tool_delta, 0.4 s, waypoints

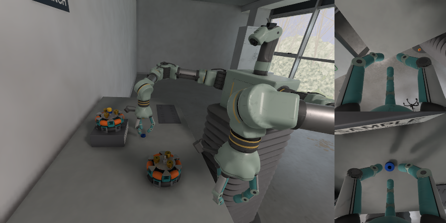R -103 469 779, 0 100 0, 51 0 86, 42, tips 0 -29 146, 25 14 147, -25 15 147. L 173 343 284, 0 100 0, -15 0 99, 34, tips 0 25 146, 21 -12 146, -22 -13 146. Base. Camera 513, 3 41 91, 100 -7 0

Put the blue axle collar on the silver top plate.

R498499529500500500501t500500500i500500500m500500500 L501501500500500500501t500500500i500500500m500500500 B500500500
